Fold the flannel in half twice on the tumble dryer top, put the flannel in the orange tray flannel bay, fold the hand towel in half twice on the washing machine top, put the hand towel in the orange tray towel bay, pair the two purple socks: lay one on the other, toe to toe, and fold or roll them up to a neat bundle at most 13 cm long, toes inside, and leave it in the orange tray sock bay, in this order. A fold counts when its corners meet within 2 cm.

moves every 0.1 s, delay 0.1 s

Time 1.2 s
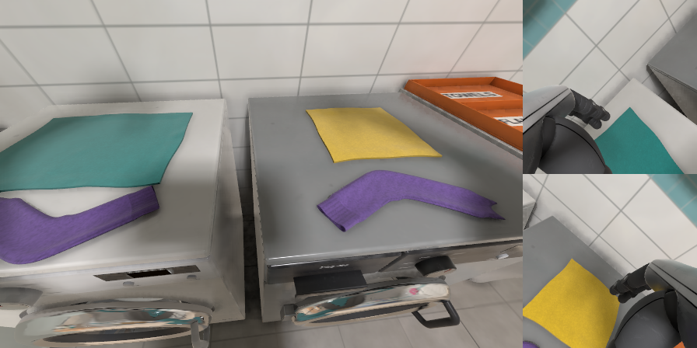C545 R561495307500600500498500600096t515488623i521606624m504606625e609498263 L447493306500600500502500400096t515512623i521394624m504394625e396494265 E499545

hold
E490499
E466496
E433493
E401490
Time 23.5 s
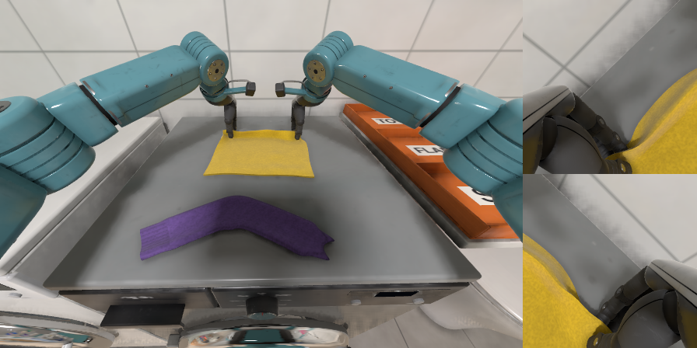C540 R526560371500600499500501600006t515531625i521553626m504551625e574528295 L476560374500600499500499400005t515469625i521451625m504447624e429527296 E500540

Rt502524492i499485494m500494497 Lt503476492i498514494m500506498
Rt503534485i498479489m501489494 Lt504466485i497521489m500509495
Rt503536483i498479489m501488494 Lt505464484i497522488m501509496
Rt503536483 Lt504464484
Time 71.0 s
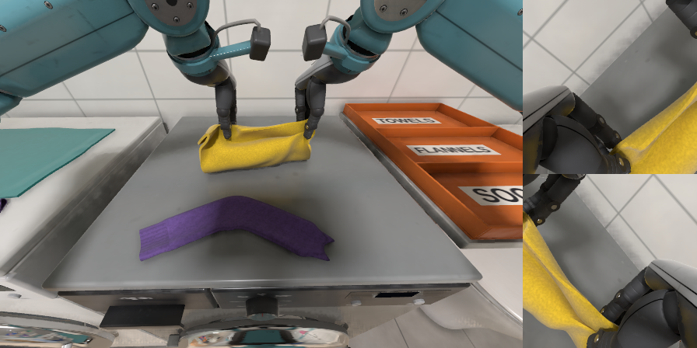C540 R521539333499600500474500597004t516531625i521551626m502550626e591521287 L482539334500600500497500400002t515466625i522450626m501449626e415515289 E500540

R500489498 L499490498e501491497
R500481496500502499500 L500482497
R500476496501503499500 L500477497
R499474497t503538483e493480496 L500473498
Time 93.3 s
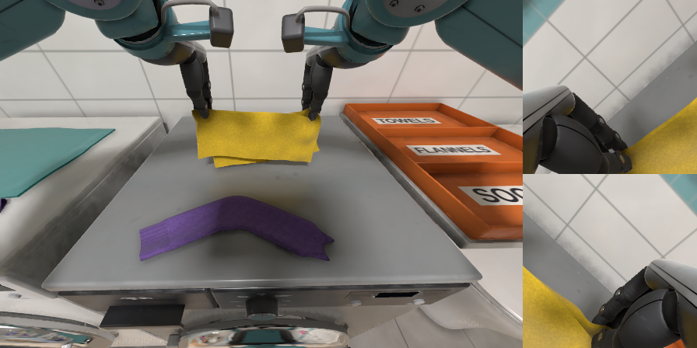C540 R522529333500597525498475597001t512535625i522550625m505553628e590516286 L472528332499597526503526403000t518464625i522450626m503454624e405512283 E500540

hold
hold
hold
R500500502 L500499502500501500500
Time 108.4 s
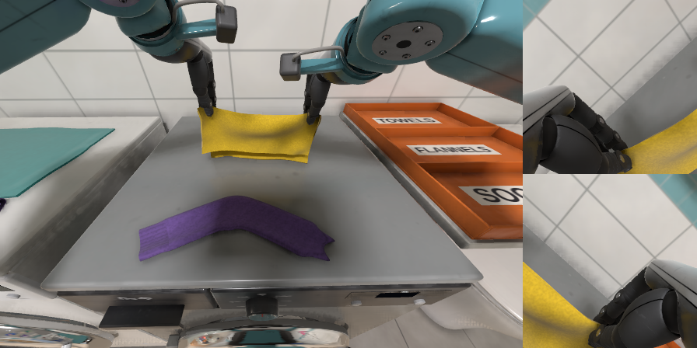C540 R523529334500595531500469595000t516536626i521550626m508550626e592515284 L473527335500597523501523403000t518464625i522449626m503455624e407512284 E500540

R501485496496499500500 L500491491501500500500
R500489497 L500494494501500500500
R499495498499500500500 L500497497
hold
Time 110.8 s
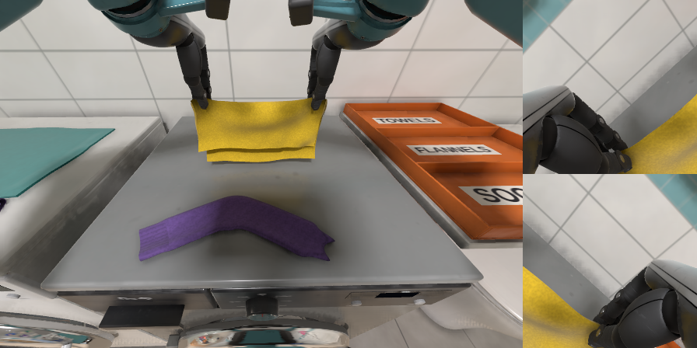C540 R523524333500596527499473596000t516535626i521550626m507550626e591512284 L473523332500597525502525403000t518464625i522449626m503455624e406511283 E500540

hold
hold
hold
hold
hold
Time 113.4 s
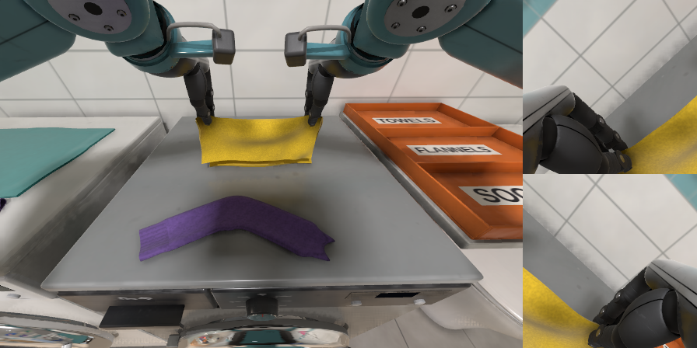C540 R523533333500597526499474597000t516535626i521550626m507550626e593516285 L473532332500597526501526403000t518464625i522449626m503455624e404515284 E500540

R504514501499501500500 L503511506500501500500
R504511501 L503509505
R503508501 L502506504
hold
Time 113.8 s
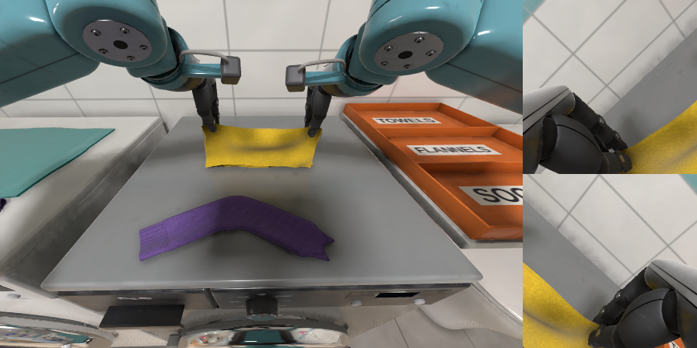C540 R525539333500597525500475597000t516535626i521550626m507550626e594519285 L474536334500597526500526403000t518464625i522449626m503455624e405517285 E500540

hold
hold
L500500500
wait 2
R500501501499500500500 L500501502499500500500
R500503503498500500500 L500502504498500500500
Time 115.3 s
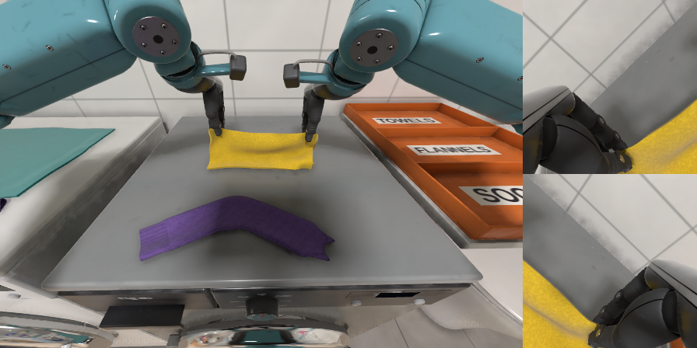C540 R525545340500600508501492600000t516535626i521550626m507550626e590522288 L475543342500600509499509400000t518464625i522449626m503455624e410520289 E500540

R499509510492500500500 L500508511493500500500
R499508510492500500500 L500509511493500500500e508500503
R500508511493500500500 L500510511493500500500
R501508511493500500500 L501510510493500500500
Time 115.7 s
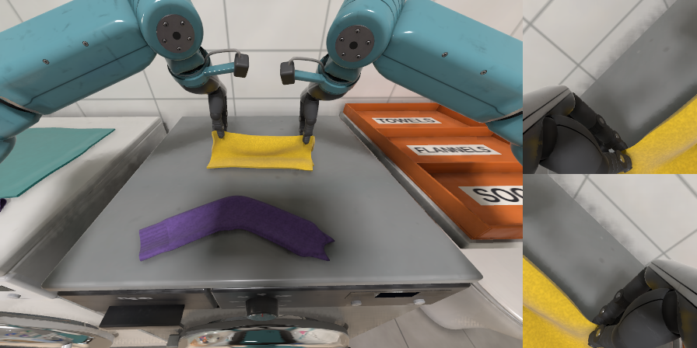C540 R525549344500600496501504600000t516535626i521550626m507550626e586523290 L475547346500600497499497400000t518464625i522449626m503455624e414521290 E500540

R500509511493500500500 L500511511492500500500
R500509511493500500500 L500511511492500500500
R500509510492500500500 L500510511493500500500
R501508509492500500500 L500510509493500500500
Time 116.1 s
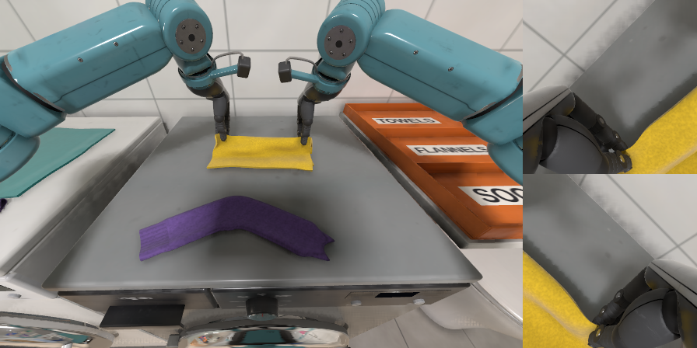C540 R525553349500599485501515599000t516535626i521550626m507549626e581525292 L475551351500599486499486401000t518464625i522450626m503455624e419523292 E500540

R500508508494500500500 L500510508493500500500
R500507507495500500500 L500509507494500500500
R501505506496500500500 L500506506496500500500
R500503504497500500500 L500504504497500500500
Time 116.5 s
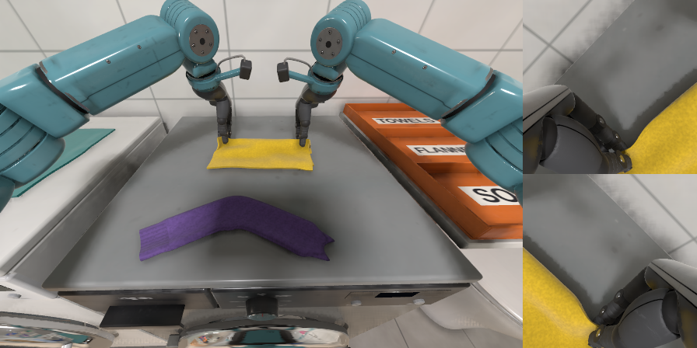C540 R525556352499597476501524597000t516535626i521550625m507549626e577525293 L475555353500597476499476403000t518464625i522450626m504455623e424524294 E500540

R500502501 L500502502
hold
hold
hold
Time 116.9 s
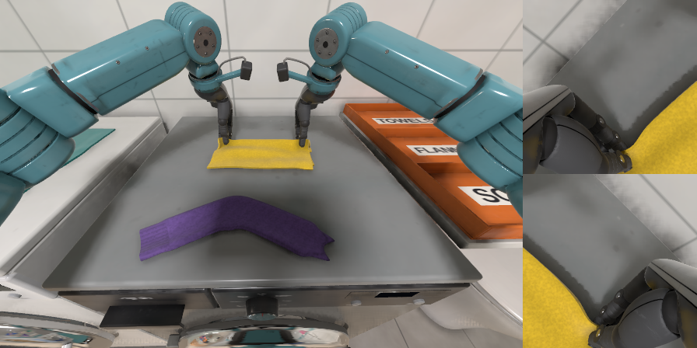C540 R525556352499597475501525597000t516535626i521550625m507549626e576526293 L475556354500597474499474403000t518464625i522450626m504455623e425524294 E500540

Rt503536483i497480490m498490494 Lt501468485i497522489m501505497
Rt501518492i499495497m497501497 Lt499485493i499506496m501493500
Rt500497498i500513501m497515500 Lt498505499i500488501m500481502
Rt499489498i499518500m497519500 Lt497513500i500483501m500481502
Rt500486499i499520500m498519500 Lt497515501i499480500m501483501
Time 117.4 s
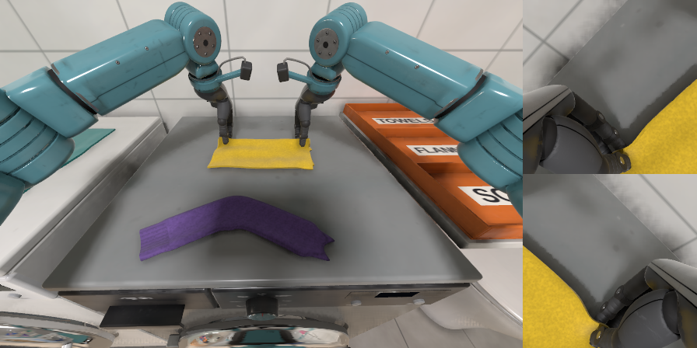C540 R525556352499597475501525597011t515534624i521559626m505561625e576526293 L475556354500597474499474403012t516467624i522440626m504440625e425524294 E500540

Ri499514499m499510500 Lt499511501i499488499m501489501
Rt500495500i500505499m499503500 Lt500503500i500496499m501494500
Rt500499500i500499499
Ri501498500m500499500
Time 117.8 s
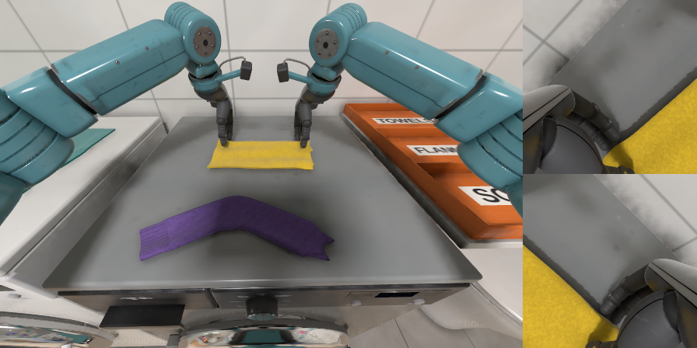C540 R525556352499597475501526597032t515523624i521570625m504570625e576526293 L475556354500597474499474403032t515477624i521430626m505430625e425524294 E500540

hold
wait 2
R500500502 L500500502
R500500505 L500500505
R500500509500499500500 L500500509
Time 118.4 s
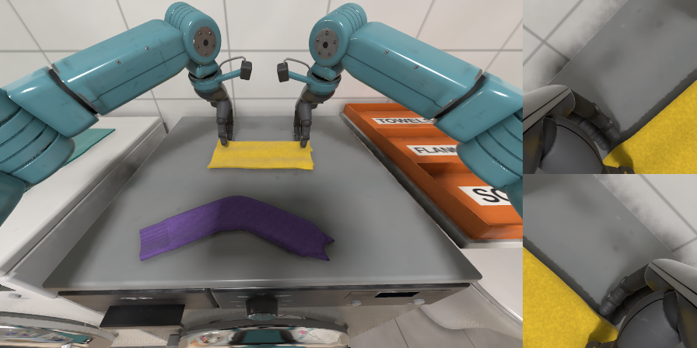C540 R525556353499597474501526597032t515523624i521570625m504570625e576526294 L475556355500597474499474403032t515476624i521430626m505430625e426524294 E500540

R500499512 L500500511501500500500
R499494511502499499500 L501496511503500500500
R499487507505500499500e499490498 L501488508505500500500
R499482503507500500500 L500481503507500500500e496490497
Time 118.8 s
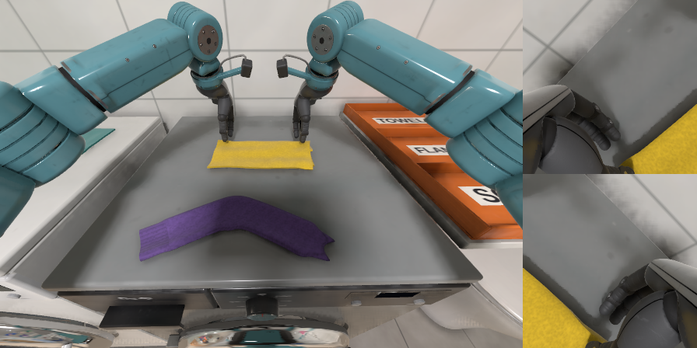C540 R525553357501597477500523597032t515523624i522570625m504570625e573523293 L475553359500597478499478403032t515476624i521430626m505430625e429523294 E500540

R501479500508500500500 L499478499508500500500
R500477496508500500500 L499477496507500500500
R500480493506500500500 L499481493506500500500
R501481491505500500500 L500482490506500500500
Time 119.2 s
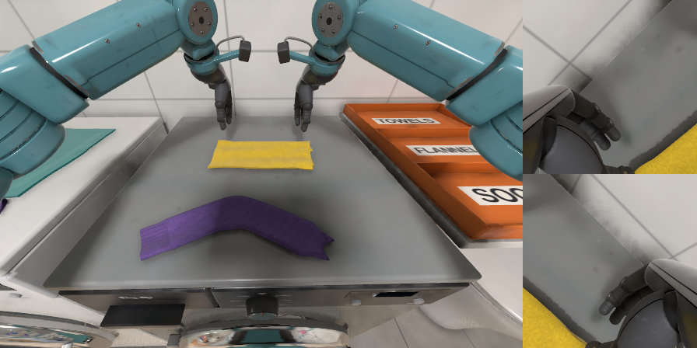C540 R525545357501599488500512599032t515523624i522570625m504570625e576519292 L475545359500599488499488401032t515476624i521430626m505430625e425519293 E500540

R501482487505500500500 L499481486505500500500
R500484484505500500500 L499482484505500500500
R500486483504500500500 L499484485504500500500
R500486484504500500500 L498486485504500500500
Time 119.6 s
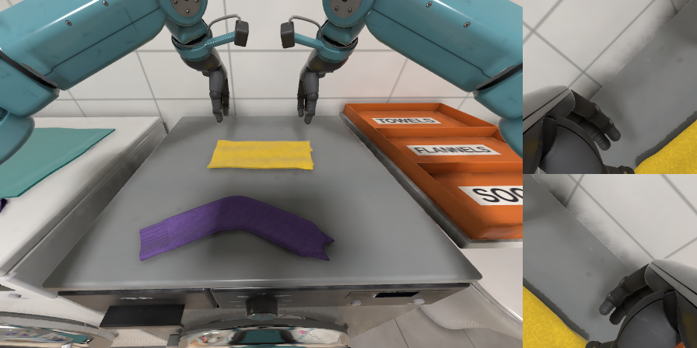C540 R525538351501600495500505600032t515523624i522570625m504570625e581516290 L474537353500600496499496400032t515476624i521430626m505430625e419516290 E500540

R500487485503500500500 L498488485503500500500
R500491488502500500500 L498492487502500500500
R500494491 L499494490501500500500
R500496494501500500500 L500496494e497495497
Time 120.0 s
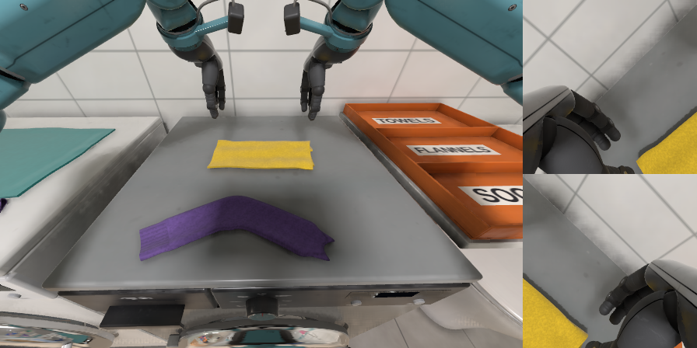C540 R525534345501600499500501600032t515523624i522570625m504570625e584515288 L474533347500600500499500400032t515476624i521430626m505430625e416515289 E500540

hold
hold
hold
L500501500
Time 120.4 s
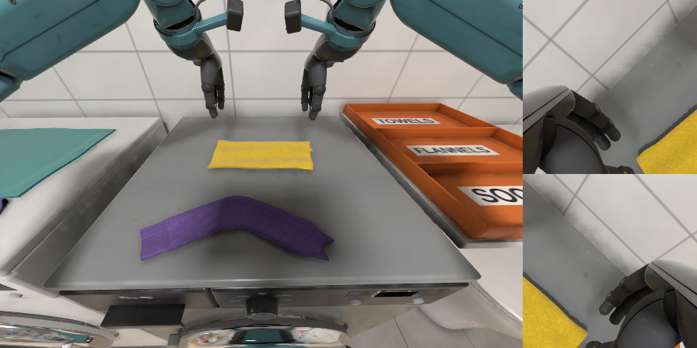C540 R525534345501600500500500600032t515523624i522570625m504570625e584515288 L474533347500600500499500400032t515476624i521430626m505430625e416514288 E500540

R500500501499500500500t500498500i500502500m500502500 L500500500t500503500i500498500m500497500
R500500503498500500500 L500501503498500500500
R501502505496500500500m500502500 L501503506496500500500t500502500
R502505508494501501500 L501505508494500500500
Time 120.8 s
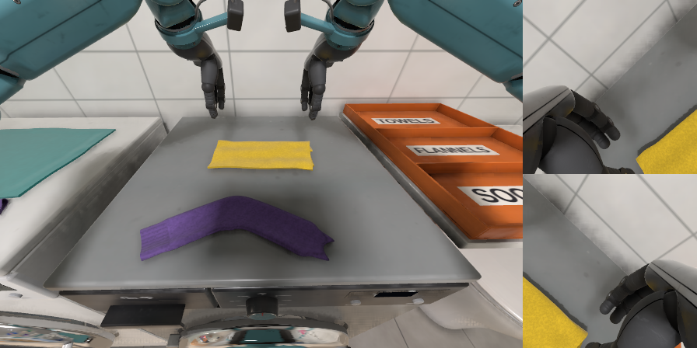C540 R526534346501600497500503600035t515521624i522572625m504572625e583515288 L474534348500600497499497400036t515479624i521428626m504427625e417514289 E500540

R502508509492501501500 L502508510492500500500
R501511510491500500500 L502510511491501500500
R501514510490500500500 L503513510490501500500
R501515510490501500500 L502516509490500500500
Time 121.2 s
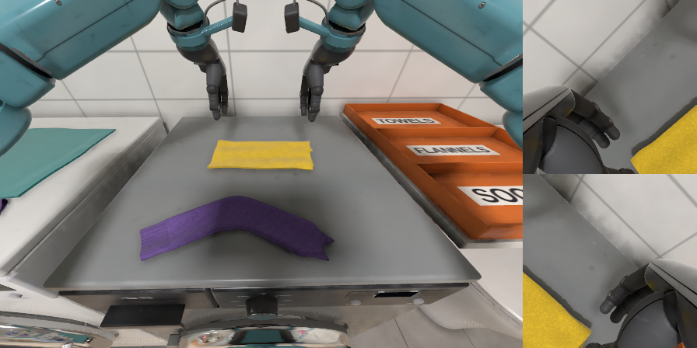C540 R526538350500599483501517599036t515521624i522572625m504572625e577516291 L475538352500599484498484401036t515479624i521428626m504427625e424515291 E500540

R501517508490501500500 L502518508490500501500
R501519507491500500500 L502519507491501501500
R502521505491500500500 L502521505491501500500
R501523504491501500500 L502524504491500500500
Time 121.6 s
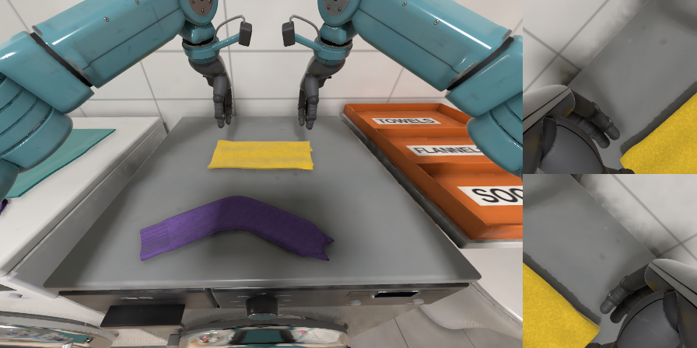C540 R527546352499595469501531595036t515521624i522572625m504572625e572519293 L476546354499595469498469405036t515479624i521428626m504427625e432518293 E500540

R501523503492501500500 L501524503492500500500
R501523502494500500500 L500523502494500500500
R501519501496500500500 L499520501496500500500
R500515501498500500500 L500515500498500500500
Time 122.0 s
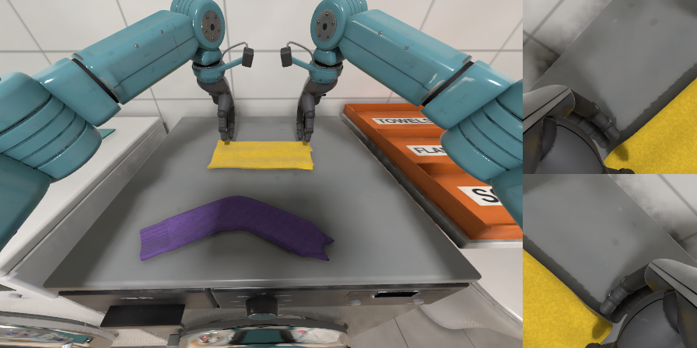C540 R527555352499592460502540592036t515521624i522572625m504572625e569524294 L476555355499592460498460408036t515479624i521428626m504427625e435523295 E500540

R500509501499500500500 L500509500499500500500
hold
hold
hold
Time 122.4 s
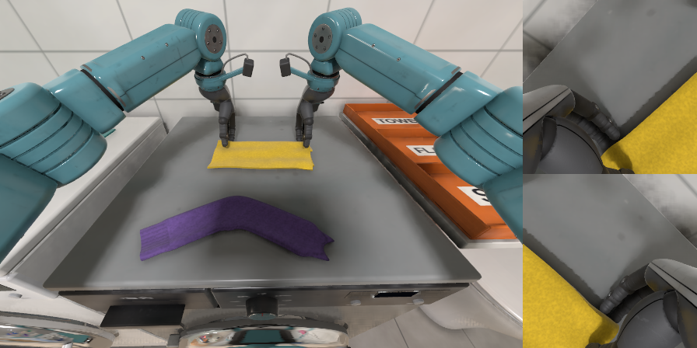C540 R527558353499591459502541591036t515521624i522572625m504572625e569525295 L476558355499591459498459409036t515479624i521428626m504427625e435524295 E500540

R500501499t500504500i500496500m500495500 L500501499t500494500i500506500m500505500
R500502499 L500502499
R499502499t500504500i500496500m500495500 L500502499i500506500
R499502499t500503500i500496500m500495500 L500502499t500496500i500506500m500505500
Rt500503500i500496500m500495500 L500502498t500496500i500506500m500505500
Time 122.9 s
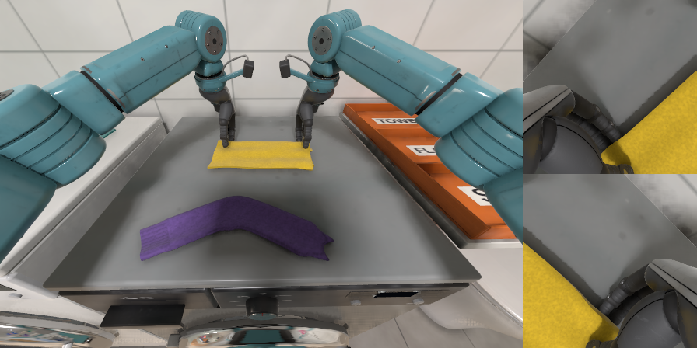C540 R527558352499591459502541591027t515525624i522568625m504567625e570526295 L476558354499591459498459409025t515473624i521434626m505432625e434525295 E500540

R500501499i500496500m500495500 Lt500496500i500506500m500505500
Rt500503500i500496500m500495500 Lt500496500i500506500m500505500
Rt500503500i500496500m500495500 Lt500496500i500506500m500505500
Rt500503500i500496500m500495500 Lt500496500i500507500m500505500
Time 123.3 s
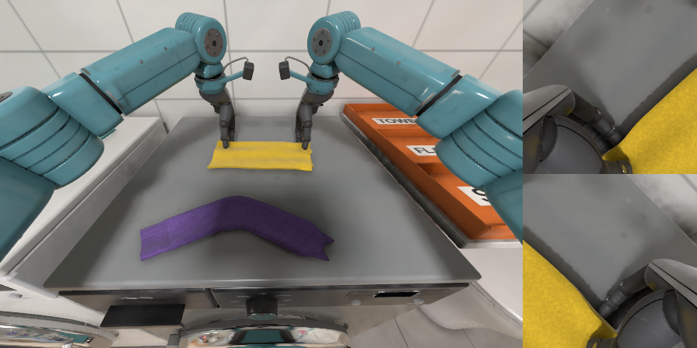C540 R527559352499591459502541591019t515528624i521563625m504561625e570526295 L476559354499591459498459409014t515469624i521441626m505438625e433525295 E500540

Rt500503500i500496500m500495500 Lt500495500i500507500m500505500
Rt500504500i500495500m500495500 Lt500495500i500507499m500505500
Ri500495500m500495500 Lt500495500i500508498m500505500
Rt500504500i500495500m500494500 Lt500494500m500505500
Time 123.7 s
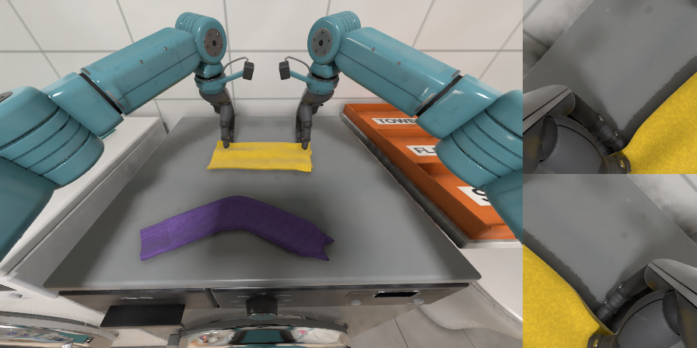C540 R527559352499591459502541591010t515531624i522558625m504555626e570526295 L476559354499591459498459409005t516465625i522447626m505444625e433525295 E500540

Rt500504500i500495500m500494500 Lt500496499m500505500
Rt500504500i500495500m500494499 Lt500497499i499503499m500506500
Rt499505500i500494499m500495499 Lm500507499
Rt500506500i499494499 Lt500489497i498507498m500503498
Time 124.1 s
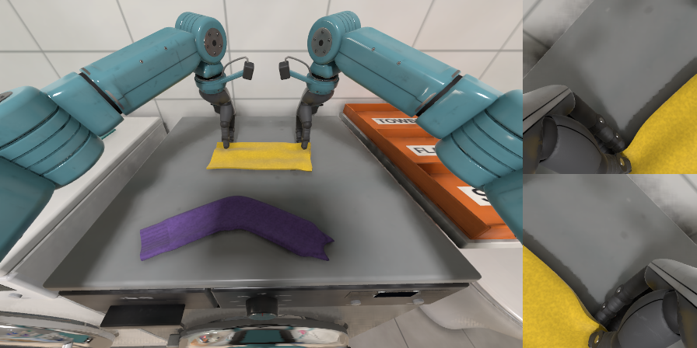C540 R527559352499591459502541591003t516533625i522553626m504550626e570526295 L476559354499591459498459409003t515466626i522448626m504449627e433525295 E500540

Rt500503499i499496499m501498499 Lt502476492i498515494m500505496
Rt501516495i498490496m501493497 Lt504464484i497522489m500509493
Rt503529488i498481491m501489494 Lt504462482i497524488m501511493
Rt504538482i498477488m501486492 Lt504462482
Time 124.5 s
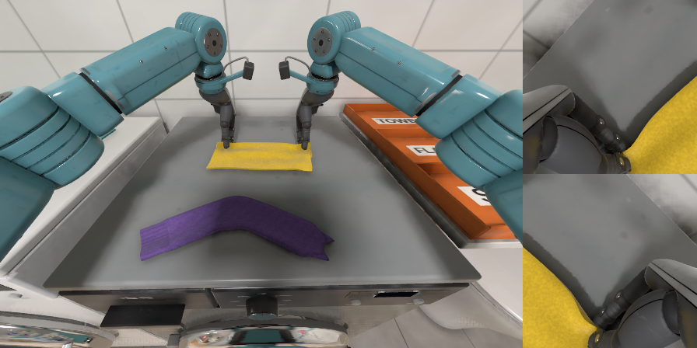C540 R527559352499591459502541591001t515533625i521550625m504549626e570526295 L476559354499591459498459409000t516464625i523449626m503450624e433525295 E500540

hold
R500498500501500500500 L500498500501500500500i497525487
R500496499503500500500 L500496499503500500500
R500493498505500500500 L500494498505500500500
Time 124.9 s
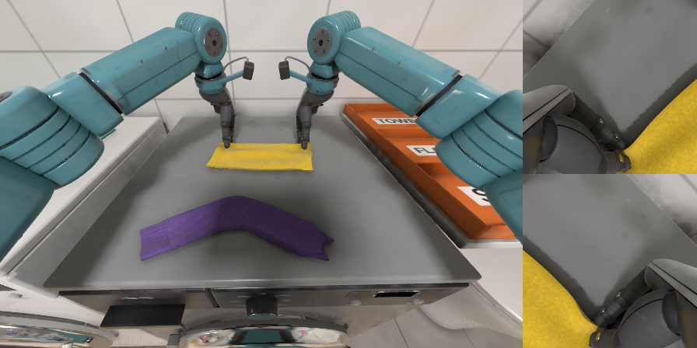C540 R527558352499592460502540592000t515534625i521550626m505548626e571526294 L476558354499592460498460408000t517463625i522449626m507450625e432525295 E500540

R500492498506500500500e511494497 L500492497506500500500e487494498
R500490497507500500500t504536483 L500490497507500500500
R500489496507500500500 L500489496507500500500
R500489496507500500500 L500489496507500500500
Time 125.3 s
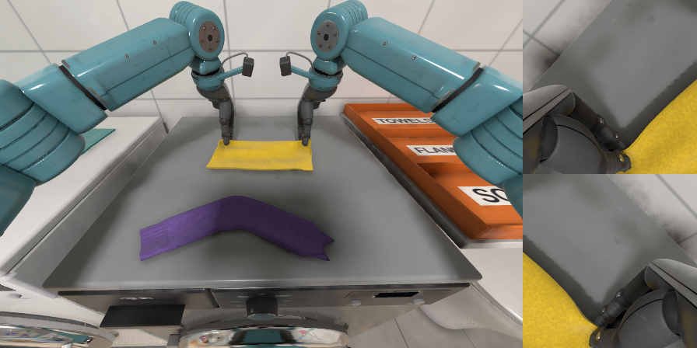C540 R527554351499595469502531595000t515535625i521550626m505548626e576523293 L476555353499595469498469405000t517463625i522449626m508450625e427522294 E500540

R500490496507500500500 L499489495507500500500
R500490496508500499500 L499489495507499500500
R500489494508500500500 L500489494507500499500
R501489494507500500500 L500489493508500499500
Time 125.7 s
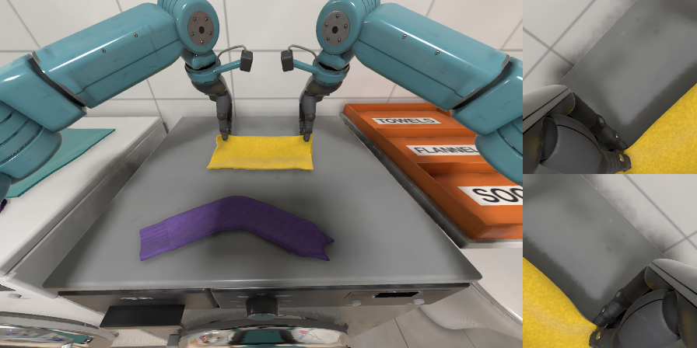C540 R527550350500598480502520598000t515535625i521551626m505548626e581522291 L476550351499598479498479402000t517463625i522448626m508449625e421521292 E500540

R500489493507500500500 L500489492508500500500
R499489491507500500500 L499489491507500500500
R499489490508500500500 L499489491507500500500
R500489490508500500500 L500490490507500500500
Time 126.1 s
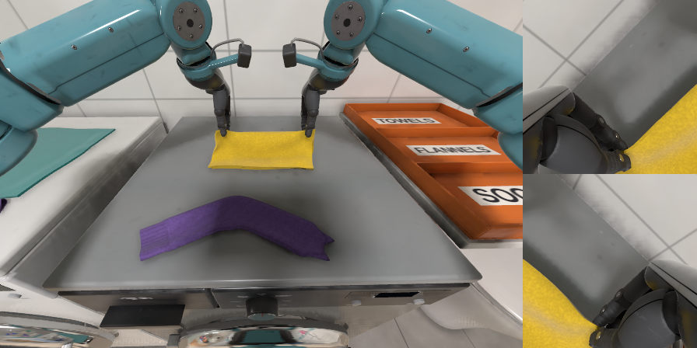C540 R527545347500600491502509600000t515535625i521551626m505549626e585521290 L476545348500600491498491400000t517463625i522448626m508449625e416520291 E500540

R500490490507500500500 L500490490507500500500
R500490490507500500500 L499489490507500500500
R499489490507500500500 L499489489507500500500e490493494
R499489490507500500500 L499490490508500500500
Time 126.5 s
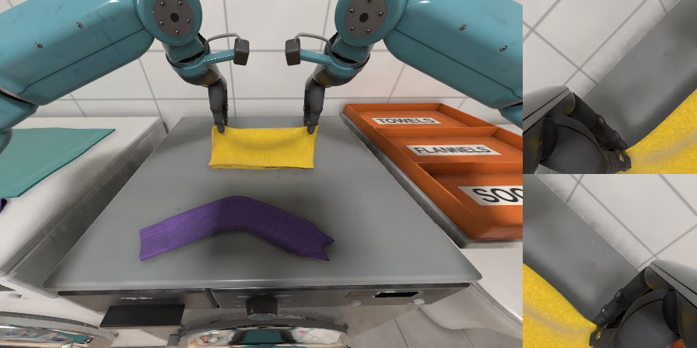C540 R526541343500600502502498600000t515535625i521551626m505549626e589519288 L475541344500600502498502400000t517463625i522448626m508449625e412518289 E500540

R500490491507500499500e508493494 L499490490508500500500
R500491491508500499500 L500490491507500500500
R500491491507500500500 L500490491506500500500
R500492492506500500500 L500491492506500500500
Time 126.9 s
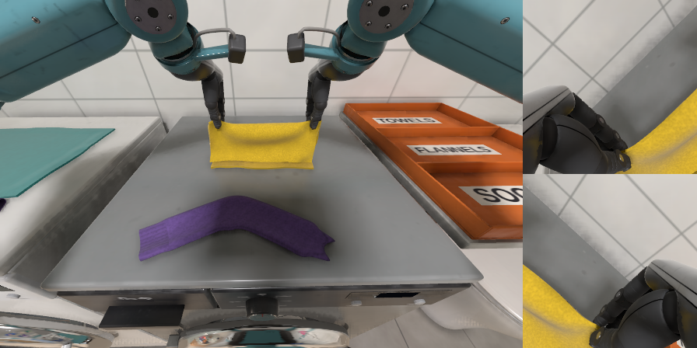C540 R526536339501599514502486599000t515535625i521551626m505549626e591516285 L475536340500599513498513401000t517463625i522448626m508449625e409516286 E500540

R499493494505500500500 L499493493505500500500
R499495496504500500500 L499495495504500500500
R500497498 L500497497
R501499499501500500500 L500499498501500500500
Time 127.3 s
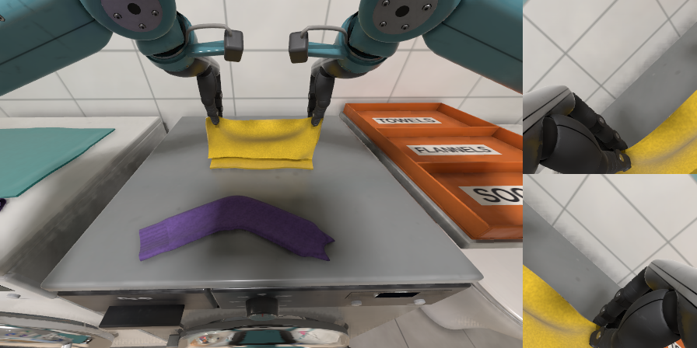C540 R526534337500598520502480598000t515535625i521551626m505549626e592516284 L475533338500598520498520402000t517463625i522448626m508449625e407515285 E500540

hold
R500500500
hold
hold
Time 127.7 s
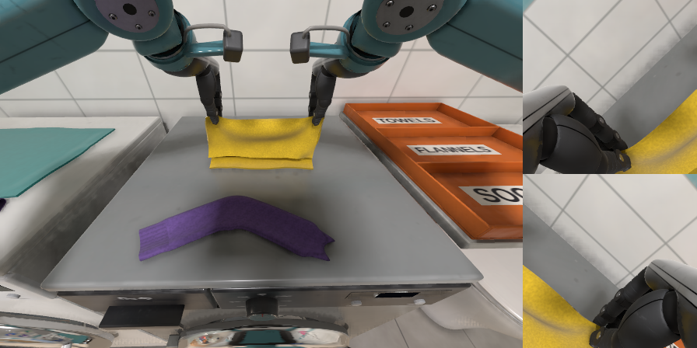C540 R526534337500598521502479598000t515535625i521551626m505549626e593516284 L475533337500598520498520402000t517463625i522448626m508449625e407515285 E500540

hold
hold
hold
R500501496 L500501497
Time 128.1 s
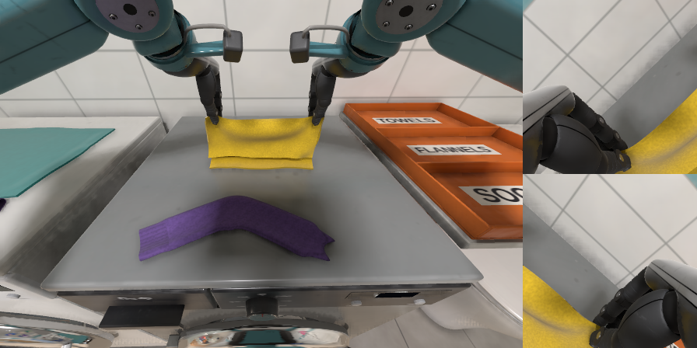C540 R526534337500598521502479598000t515535625i521551626m505549626e593516284 L475533337500598520498520402000t517463625i522448626m508449625e407515285 E500540

R500502491 L501503494
R501503489 L501505493501500500500
R501504491 L500507495
R500507494 L499509497
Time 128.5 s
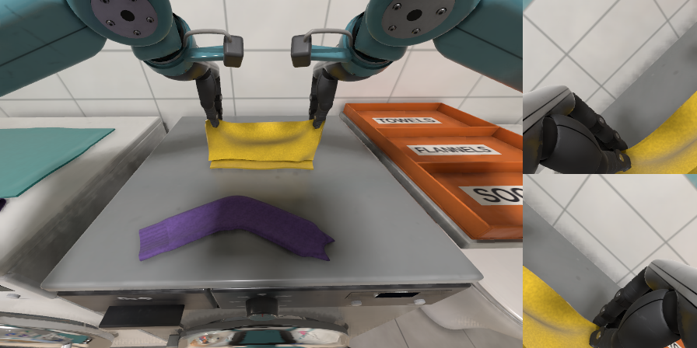C540 R526535333500598521502479598000t515535625i521551626m505549626e594516284 L475535335500598521498521402000t517463625i522448626m508449625e406516285 E500540

R499508497 L500509499
R500506499 L500505500
hold
hold
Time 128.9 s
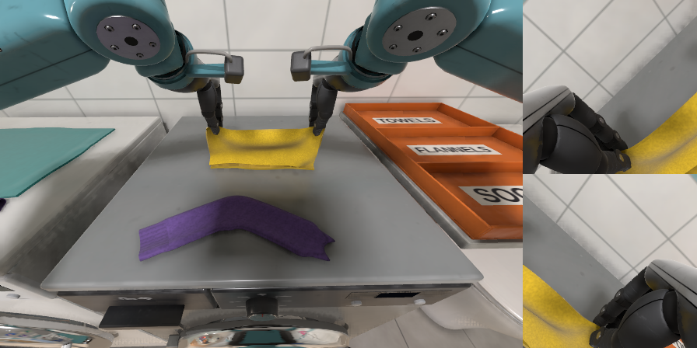C540 R526537332500598521502479598000t515535625i521551626m505549626e594517284 L475538335500598521498521402000t517463625i522448626m508449625e406517285 E500540

L500500500
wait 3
R499502503 L500502502
R499505506 L500505505
R500509510 L500509510
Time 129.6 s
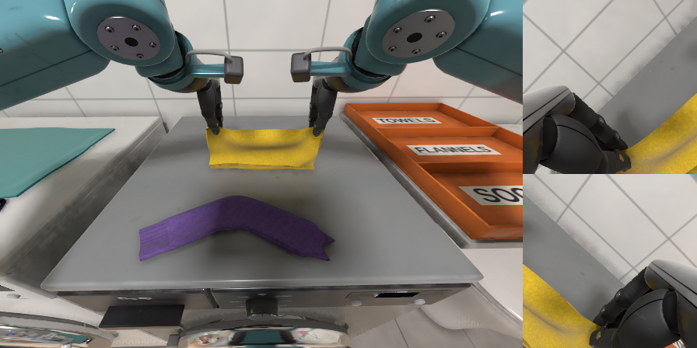C540 R526538333500598521502479598000t515535625i521551626m505549626e594518284 L475538335500598521498521402000t517463625i522448626m508449625e406518286 E500540

R500511513 L500511513e500503501
R500513515 L501511514
R500513515 L500511513500500500500
R501513515 L500513513
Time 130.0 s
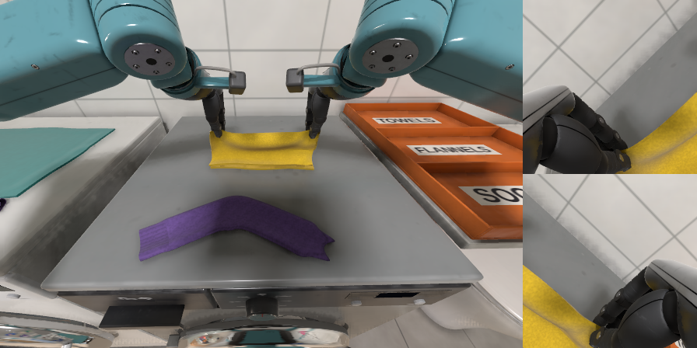C540 R526543339501598520502480598000t515535625i521551626m505549626e594521286 L475543341500598521498521402000t517463625i522448626m508449625e406520287 E500540

R501512515 L500512513
R501509511 L500509511
R500506508 L500506508
L500503504
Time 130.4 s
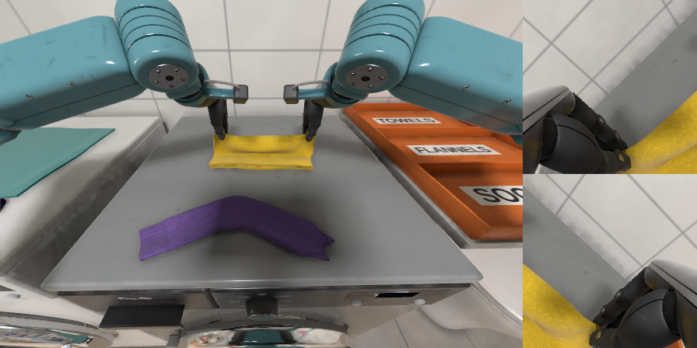C540 R526547344501598520502480598000t515535625i521551626m505549626e593524287 L475547346500598520498520402000t517463625i522448626m508449625e407522288 E500540

hold
hold
hold
R501502503 L500501503
R502503507e500499500 L500502506
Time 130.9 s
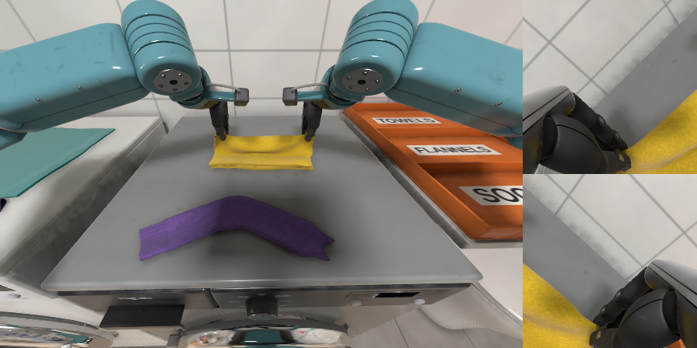C540 R526547345500598521502479598000t515535625i521551626m505549626e593524287 L475548346500598521498521402000t517463625i522448626m508449625e407523288 E500540

R502504508 L500503508500501500500
R501503507 L500503507
R500502504 L500501504
hold
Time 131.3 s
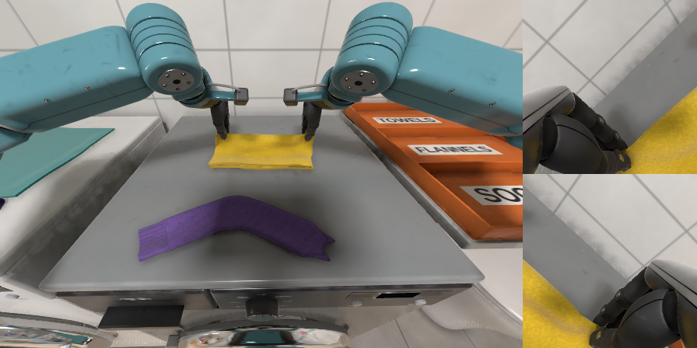C540 R527549348500598521502479598000t515535625i521551626m505549626e593524287 L475549349501598520497521402000t517463625i522448626m508449625e408523288 E500540

hold
L500501500
hold
hold
